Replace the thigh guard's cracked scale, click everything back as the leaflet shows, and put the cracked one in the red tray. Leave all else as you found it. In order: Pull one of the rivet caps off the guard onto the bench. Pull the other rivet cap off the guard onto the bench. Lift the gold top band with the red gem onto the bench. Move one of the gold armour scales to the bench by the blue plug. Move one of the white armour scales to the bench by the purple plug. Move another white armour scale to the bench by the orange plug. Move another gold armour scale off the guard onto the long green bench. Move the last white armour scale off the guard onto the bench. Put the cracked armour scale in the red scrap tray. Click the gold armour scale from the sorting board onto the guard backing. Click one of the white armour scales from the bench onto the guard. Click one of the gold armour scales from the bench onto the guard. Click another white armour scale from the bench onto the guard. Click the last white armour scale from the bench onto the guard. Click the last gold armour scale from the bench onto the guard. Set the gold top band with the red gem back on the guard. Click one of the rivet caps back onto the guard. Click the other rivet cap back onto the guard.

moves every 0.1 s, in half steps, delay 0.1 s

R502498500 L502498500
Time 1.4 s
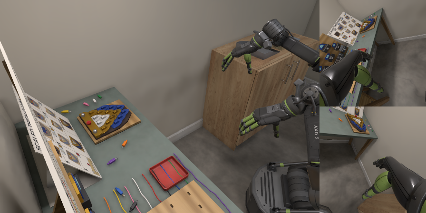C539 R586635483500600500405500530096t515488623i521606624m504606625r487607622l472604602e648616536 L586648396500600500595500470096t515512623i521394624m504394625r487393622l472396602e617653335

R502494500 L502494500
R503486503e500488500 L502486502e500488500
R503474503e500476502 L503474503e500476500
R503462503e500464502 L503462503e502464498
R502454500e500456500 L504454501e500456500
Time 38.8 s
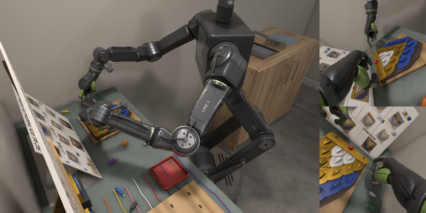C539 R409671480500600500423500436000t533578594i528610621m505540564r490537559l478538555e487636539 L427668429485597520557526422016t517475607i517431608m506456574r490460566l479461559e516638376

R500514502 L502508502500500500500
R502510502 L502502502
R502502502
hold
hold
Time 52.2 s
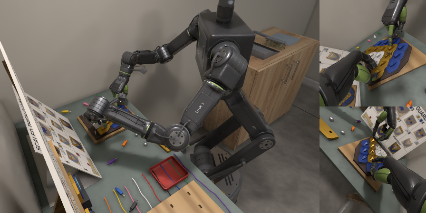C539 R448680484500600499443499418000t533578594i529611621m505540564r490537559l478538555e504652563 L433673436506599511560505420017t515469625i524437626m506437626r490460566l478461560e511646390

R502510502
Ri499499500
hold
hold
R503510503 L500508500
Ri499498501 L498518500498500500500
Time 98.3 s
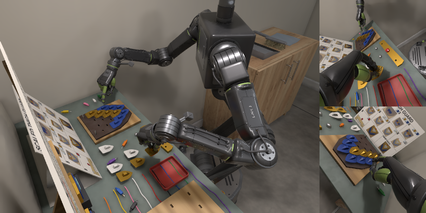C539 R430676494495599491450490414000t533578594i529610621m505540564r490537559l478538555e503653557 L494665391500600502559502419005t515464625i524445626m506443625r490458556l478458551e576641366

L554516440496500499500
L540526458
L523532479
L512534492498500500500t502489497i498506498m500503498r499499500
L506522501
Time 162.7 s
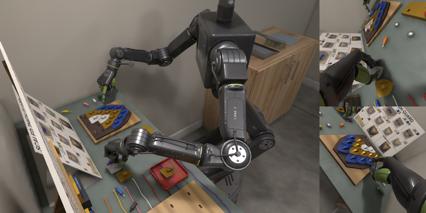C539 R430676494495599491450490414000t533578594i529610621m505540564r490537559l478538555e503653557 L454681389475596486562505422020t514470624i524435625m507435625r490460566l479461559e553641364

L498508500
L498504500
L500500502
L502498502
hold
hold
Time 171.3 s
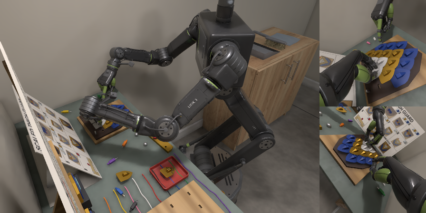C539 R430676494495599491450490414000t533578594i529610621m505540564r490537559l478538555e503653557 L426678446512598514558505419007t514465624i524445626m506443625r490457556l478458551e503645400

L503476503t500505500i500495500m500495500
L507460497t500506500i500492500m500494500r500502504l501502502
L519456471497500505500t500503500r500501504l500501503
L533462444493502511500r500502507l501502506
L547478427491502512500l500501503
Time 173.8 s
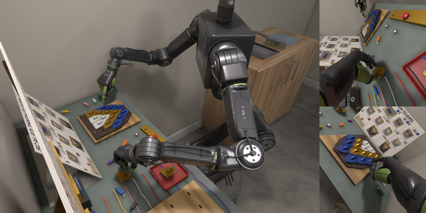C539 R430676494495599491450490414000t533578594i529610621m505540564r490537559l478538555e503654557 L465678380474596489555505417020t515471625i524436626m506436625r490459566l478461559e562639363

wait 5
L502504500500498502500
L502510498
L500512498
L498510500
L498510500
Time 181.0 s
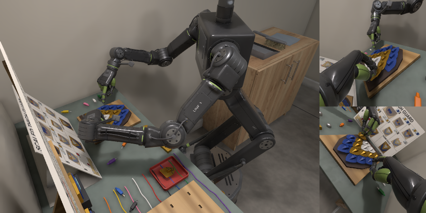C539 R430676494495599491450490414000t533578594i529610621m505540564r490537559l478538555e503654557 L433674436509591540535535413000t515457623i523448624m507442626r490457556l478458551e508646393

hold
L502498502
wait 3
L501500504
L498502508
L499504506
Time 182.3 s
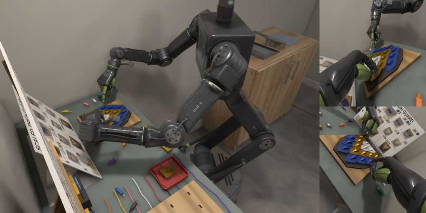C539 R430676494495599491450490414000t533578594i529610621m505540564r490537559l478538555e503654557 L432676436508591540535535413000t515457623i523448624m506442625r490457556l478458551e507646394

Lt500511501i501490501m500495499r500502508l501503506
Lt500512501i501491501m500495500r500501505l501502507
Lt499511502
Lt500506501i500496501m500497501r500500502
L502492500t500502500i500498500r500500502
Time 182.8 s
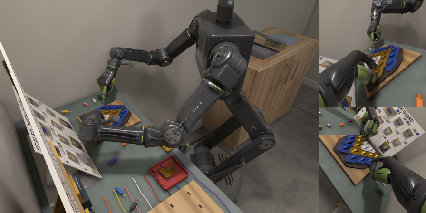C539 R430676494495599491450490414000t533578594i529610621m505540564r490537559l478538555e503654557 L432676436509591540535535413019t515471625i524437625m506437625r490459563l479461559e507646394

L502488500i500498500m500498500r500500502l500500501
L502482502498500502500r500500502
L503480503496498501500
L503486503492494500500r500501501
L502494502490490500500
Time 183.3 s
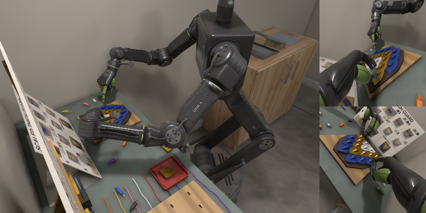C539 R430676494495599491450490414000t533578594i529610621m505540564r490537559l478538555e503654557 L432673436507593536537531413020t515471624i524435625m506435625r490459566l478461560e508646392

L501496504489490502500
L501496504489490502500
L503498503487490501500
L503498503487490501500
L503498503490492500500
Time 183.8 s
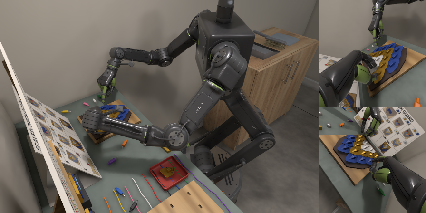C539 R430676494495599491450490414000t533578594i529610621m505540564r490537559l478538555e503654557 L432673437503596527545522414020t515471624i524435625m506435625r490460566l478461560e511647390

L503496503490492500500
L503496503487490501500
L502498502487490501500
L501498504487490501500
L503498505487490501500
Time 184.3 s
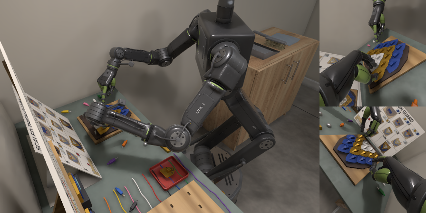C539 R430676494495599491450490414000t533578594i529610621m505540564r490537559l478538555e503654557 L432673437501599517552514416020t515471624i524435625m506435625r490460566l478461560e512646389

L503498503489490502500
L502498502489490502500
L502498502490492500500
L502498502490494500500
L502498502494496501500
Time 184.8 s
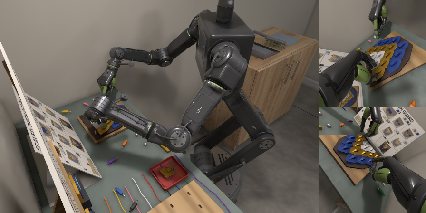C539 R430676494495599491450490414000t533578594i529610621m505540564r490537559l478538555e503654557 L432673437500600506559505420020t515471624i524435625m506435625r490460566l478461560e512646388

L502498502
hold
hold
L500506498506498493500t500498500i500501500m500501500
L501514496511498486500t500494499i499503499m500503499r500500498l501499498
L500514498508498490500t500498500i500501500m500501500r500500501l501500500
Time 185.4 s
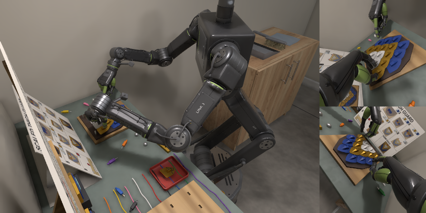C539 R430676494495599491450490414000t533578594i529610621m505540564r490537559l478538555e503654557 L432674436503600509561505421019t515470624i524436625m506436625r490460566l478461560e511646389

L500512500t500501500r500500501
L502510500l500500501
L502508500
hold
hold
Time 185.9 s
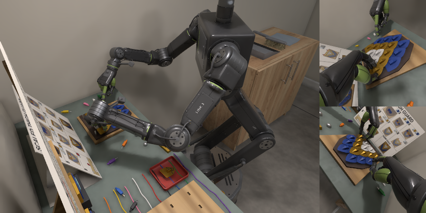C539 R430676494495599491450490414000t533578594i529610621m505540564r490537559l478538555e503654557 L432678436506599511561505421018t515470624i524436625m506437625r490460566l479461560e512647389

Lt500496500i500505500m500505500
L502498502
Li500505500m500505500
Lt500496500i500505500m500505500
Li500505500m500505500
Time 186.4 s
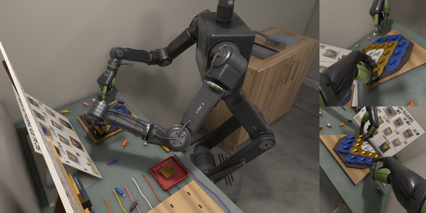C539 R430676494495599491450490414000t533578594i529610621m505540564r490537559l478538555e503654557 L432678436506599511561505421010t515466624i524441625m506441625r490460566l479461560e511647389

Lt500497500m500501500
Lt500497499i499502499m500501499r500500499
Lt501492497i499503498m500503497r500500497l500500498
L502500500t501488496i498505498m499506497
Lr500500497l501500497
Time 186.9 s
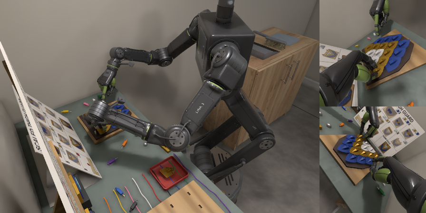C539 R430676494495599491450490414000t533578594i529610621m505540564r490537559l478538555e503654557 L432678436506599511561505421007t515465624i524443625m507443625r490460565l479461559e511647390

L502502500i499506498r500500497
L502504500r500500497l501499497
L502504500r500500497
hold
Li498507498r500499497l500500498
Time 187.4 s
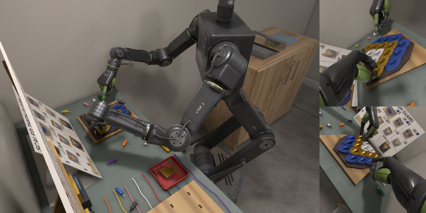C539 R430676494495599491450490414000t533578594i529610621m505540564r490537559l478538555e503654557 L432678436506599511561505421006t516464624i524443626m506444625r490460560l479460555e512647390

hold
hold
R502486500 Lt500495499i499504499m500502499
R504474499 Lt500501500i501500500m500501500r500501501l500500501
R509464496 L504502501t500502500i500498500m500498500
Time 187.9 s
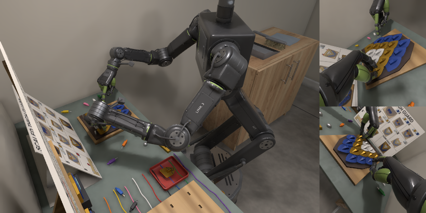C539 R430674494495599491450490414000t533578594i529610621m505540564r490537559l478538555e502653557 L432678436506599511561505421006t516464624i524443626m505444625r490459558l479460553e511647390

R521460490 L504498501t500501500i500500499m500499500
R535468479502504498500 L506480501t500503500i500498500m500498500
R550482470502510498500 L508460500t500501500i500499500
R559490466502510498500 L528448492502500502500t500513501i500485500m500486500r500500502l500500502
R561494465503510497500 L553450485501500504500t499520501i500479500m500480500l501501504
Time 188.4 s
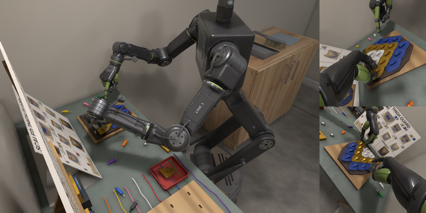C539 R438667489495600492446491416000t533578594i529610621m505540564r490537559l478538555e504655556 L433673436506599512561505421011t516467624i524440626m506441625r491460559l478460554e512646387

R560498462503510497500 L575468476503498507500m500481500
R556500461502508498500 L591486469505498507500i499490499m501489500r500500502
R555498463502508498500e506506493 L596496466505498507500r500500502l500500502
R559498464503508497500e503500497 L593496468503498507500
R558498468503510497500e502502492 L593496468503498507500r500500502
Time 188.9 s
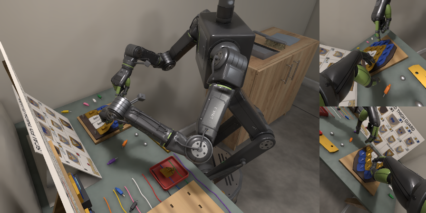C539 R454667478497600495439494421000t533578594i529610621m505540564r490537559l478538555e507658553 L455667428499599514562512422051t515486625i524420625m506420625r491460563l479461558e536646372

R559498466502510498500e495496495 L595496468503498507500r500500502l500500501
R559500466502508498500e485488501 L595500470503498507500e616480467
R556500468502508498500e488492491 L592502472505498507500r499500502e617506498
R557500466503508497500e498504473 L595502470505500507500e623518519
R559498464501508496500e505510460 L600500467503498507500e628514531
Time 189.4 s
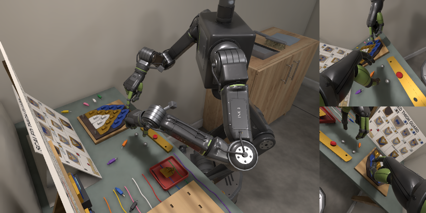C539 R470667469498600498432498427000t533578594i529610621m505540564r490537559l478538555e506657550 L480667419490598518563520424052t515486625i523420625m506420625r490460565l479461560e568644367

R554504469502508498500 L598502467503498507500
R545512475502508498500 L591508469503498507500
R533520483500506498500 L571518477501498504500
R521526490 L548528486500500502500
R509530496 L524536493
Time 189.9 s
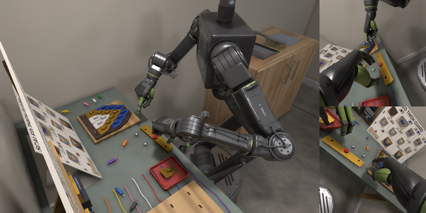C539 R482671461500600499427500431000t533578594i529610621m505540564r490537559l478538555e510661544 L503670412483597519562525426052t515486625i523419625m506420625r490460566l479461560e596646380

R503532497 L507536497500500500500
R502530498 L500524500
R502524500 L500510500
R500514502
hold
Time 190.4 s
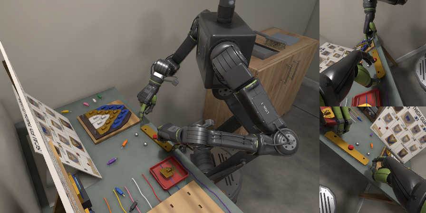C539 R483679460500600499427500431000t533578594i529610621m505540564r490537559l478538555e513663545 L505676411483597519562526426052t515486625i523419625m506420625r490460566l479461560e598647382

hold
hold
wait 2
R497500503 L497500503
hold
hold
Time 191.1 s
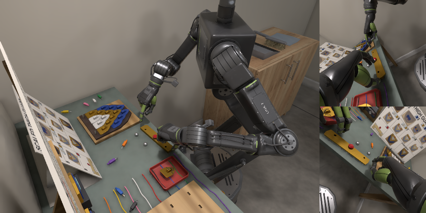C539 R483679461500600499427500431000t533578594i529610621m505540564r490537559l478538555e513663546 L504677411483597519562526426052t515486625i523419625m506420625r490460566l479461560e598647382

hold
R499508504 L501506504
R498518508 L501516506500498500500
R499526506 L499522504
R499526504 L499524504
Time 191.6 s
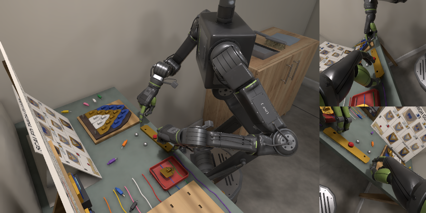C539 R483683461500600500427500431000t533578594i529610621m505540564r490537559l478538555e514664547 L504680411483597519563526426052t515486625i523419625m506420625r490460566l479461560e599648384

R500520500 L500520502
R500514500 L500516502
R503508497 L495506505
R508502494 L492500510
R508498492 L491498512
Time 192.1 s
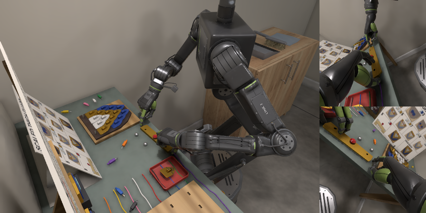C539 R483686460500600499427500431000t533578594i529610621m505540564r490537559l478538555e516665547 L503683412483597519563526427052t515487625i523419625m506420625r490460566l479461560e598649385

R508498494 L493498511
R505500497 L494498509
R502498498 L497496505
R502494498 L499494504
R502488500500498500500i502500500 L499490504t501497499
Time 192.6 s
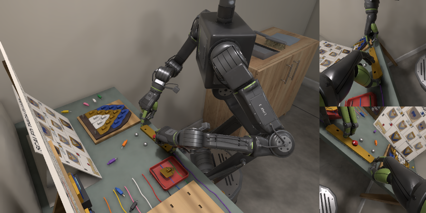C539 R485686459500600500427500432000t533578594i527610622m505540564r490537559l478538555e516666546 L502683414483597519563525426055t515490625i523419625m506420625r490460566l479461560e597650384

R502482500 L499484504t501496499
R500478500 L499478504t501495499
R500478500i503500499 L500478502t500494500
R502480500 L500480502t500493500
R502486500i504501499 L499486504
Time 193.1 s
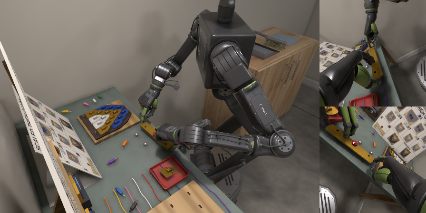C539 R485681459500600500427500431000t533578594i527609621m505540564r490537559l478538555e514665545 L502678414483597519563526426055t515489624i523419625m506420625r490460566l479461560e597649383

R500492500i504500500 L497490503t500493500
Ri504501500
R502496498i504500500 Lt500492500
Ri504501500
Ri504502499 Lt501491500
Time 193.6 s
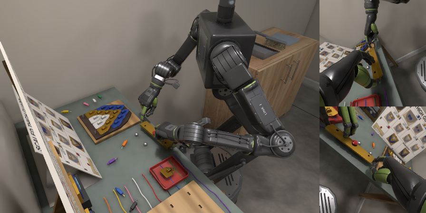C539 R484680459500600500427500432000t533578594i528609622m505540564r490537559l478538555e514664544 L502677414483597519563525426055t515489624i523419625m506420625r490460566l479461560e596649382

R502496500 L497496503
R493486503 L491486504t501490500
R485474505 L482474506
R478466505i505501500 L474466508
R474466504 L469466509t500491499
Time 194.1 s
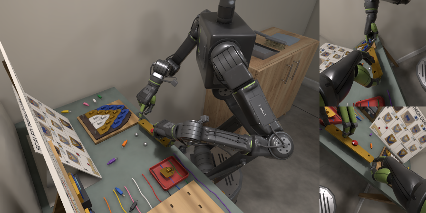C539 R481676460500600500427500432000t533578594i528610621m505540564r490537559l478538555e511662544 L499673414483597519563525426053t515487625i523419625m506420625r490460566l479461560e592648379

R466474505500498500500 L463472510
R457482507i505501499 L456482513
R446490511i505502499 L443490516502502500500
R439496515500498500500 L432494518
R435496516i505501499 L430494519
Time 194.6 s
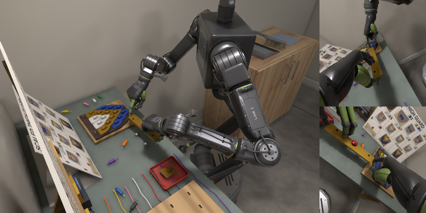C539 R468672463500600500426500432000t533578594i529611621m505540564r490537559l478538555e506658544 L486669417484597520562525426052t515487625i523419625m506420625r490460566l479461560e576648372

R437496517498498500500i505501499 L430496521e422508491
R439496515 L430496519500502502500e422510499
R439498515i505500499 L430494519
R439496515500500502500 L431494517
R439496515 L432496518
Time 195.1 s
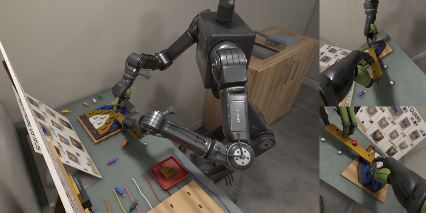C539 R448672468500600500425501434000t533578594i529610621m505540564r490537559l478538555e500653546 L465669422484597519561525425052t515487624i523419625m506420625r490460566l478461560e555650371

R439496517i504500500 L432496518
R438496519 L432498518502502502500t501491499
R437496517498498500500 L432498520
R438494511 L434498522
R439494509500500502500 L434498522t501493499
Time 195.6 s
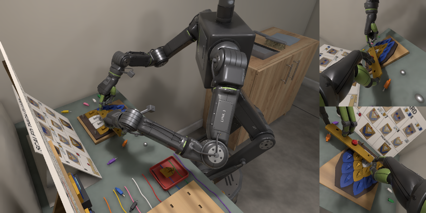C539 R430672473501600500425501434000t533578594i529609622m505540564r490537559l478538555e495646544 L447669426484597520560525424051t515486624i523419625m506420625r490460566l479461560e537652376

R440496511 L432498522500502502500
R442498514 L432496522
R442496514498498502500i504501499 L434496520
R446496511i504502499 L441496517
R455498508 L449498515500502502500t500492500
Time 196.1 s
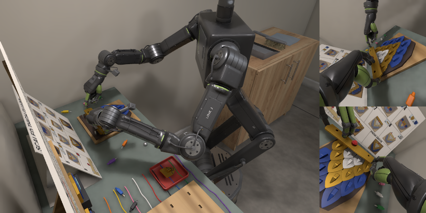C539 R415672476501600500424501435000t533578594i529609621m505540564r490537559l478538555e489639540 L431670429485597520560525424052t515487624i523419625m506420625r490460566l479461560e520650385

R470502506500498502500 L462502514
R483506502 L477506511
R494504501i504501500 L490504508
R500500498
L499496504t500491499
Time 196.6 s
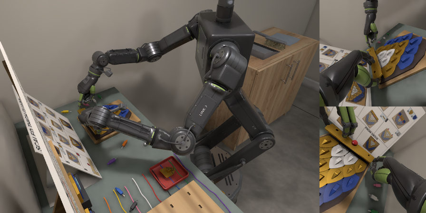C539 R409674478500600500424500435000t533578594i529611621m505540564r490537559l478538555e488636537 L425671431485597520559525423053t515487624i523419625m506420625r490460566l478461560e516649388

L499496504502500500500
R505496497498498500500i504501499
Ri504500499
Ri504502499
Ri504501499
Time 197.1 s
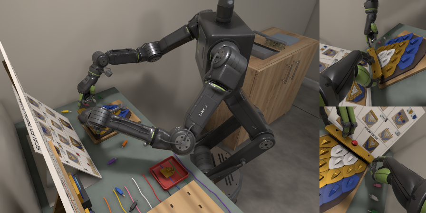C539 R409674478500600500423500436000t533578594i529610621m505540564r490537559l478538555e488636537 L425671430485597520559525423052t515487624i523419625m506420625r490460566l478461560e515649388

L501498506
R508498500 L501500506
R510502500 L501502506
R508506500 L501504506
R506506499 L501504506
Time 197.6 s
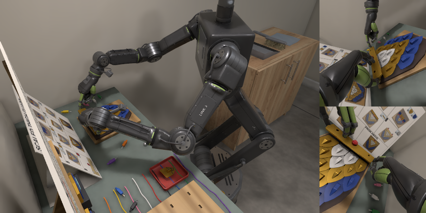C539 R410675478500600500423500436000t533578594i529610621m505540564r490537559l478538555e488637538 L425672431485597520559525423052t515487624i523419625m506420625r490460566l479461560e516650389

R508504500i504501500 L503504507
R508502500 L503502507
R505500497 L501500506t501491500
R499500494 L497500503
R501502496 L497500503
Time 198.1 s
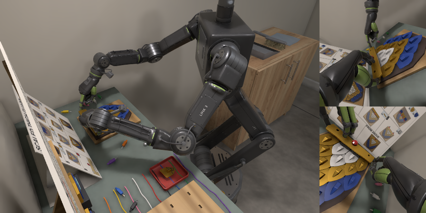C539 R409676478500600500423500436000t533578594i529610622m505540564r490537559l478538555e488637538 L425674431485597520559525423052t515486625i523419625m506420625r490460566l479461560e516650389

R504502499i504501499 L501502504
R506506499 L503504507
R506508499 L501506506
R504510499i504501499 L501508504t500492499
R504508499 L501508504
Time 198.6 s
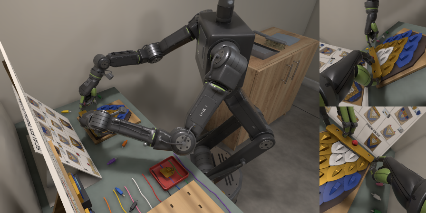C539 R409679478500600500423500436000t533578594i529610621m505540564r490537559l478538555e489638538 L425676431485597520559525423051t515486625i523419625m506420625r490460566l479461560e516651389

R505508497 L499508504t500493499
R505508497 L499508506
R505504497 L501504506
hold
hold
R502498502 L504498499
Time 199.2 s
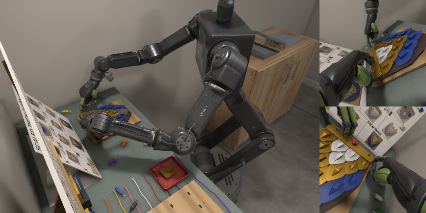C539 R409681478500600500423500436000t533578594i529610621m505540564r490537559l478538555e489638537 L425678431485597520559525423052t514487624i523419625m506420625r490460566l479461560e517651390

R496496507 L510498494t501493499
R493496513i503501500 L513496489
R491496514 L513494487
R493496515i498500501 L510496490t500503500
R497494512i497499501 L508496494t500506501
